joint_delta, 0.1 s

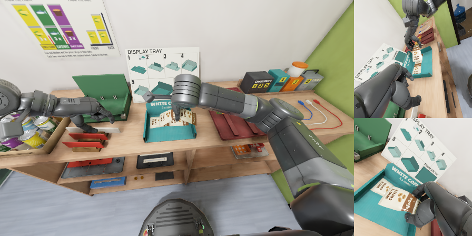R joints 81 24 -70 116 45 -104 78, 466 -38 126, 3 0 -100, 100 -1 3, 42, tips 15 18 124, 21 75 126, 4 74 125, -13 70 122, -28 71 109. L joints 77 79 -59 123 108 -59 -18, 390 231 166, 8 -13 -99, -49 86 -15, 29, tips 15 -16 124, 15 -77 125, 7 -44 74, -10 -41 66, -22 -39 60. Torso joints 259. Base. Head -5 44. Camera 108 -5 496, 67 -6 -74, -9 -100 1

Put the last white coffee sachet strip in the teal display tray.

R525469459485502509538499t500501500i500500500m500500500r500500500l500500500 L502500501500500499502501t500500500i500500500m500500500r500499500l500500500 T499 B500500500
